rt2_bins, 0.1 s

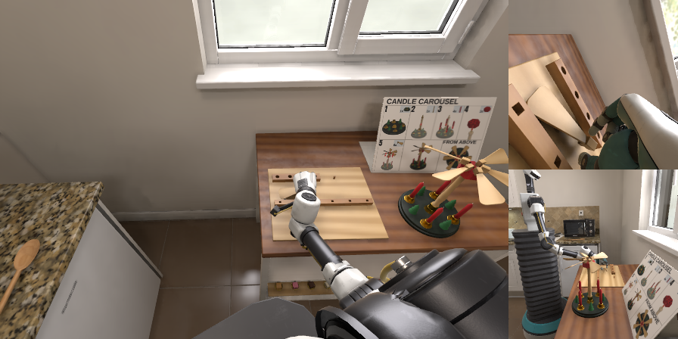R 461 -471 820, 14 -53 -83, 91 -26 32, 14, tips 15 26 124, 15 67 125, 6 44 74, -10 40 66, -22 39 60. Base. Head -28 49. Camera 59 -41 1560, 58 -31 -75, -47 -88 0

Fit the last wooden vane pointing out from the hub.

0 128 128 128 128 128 128 219 128 128 128 128 128 128 128 128 128 128 128 128 128 128 128 128 128 128 128 128
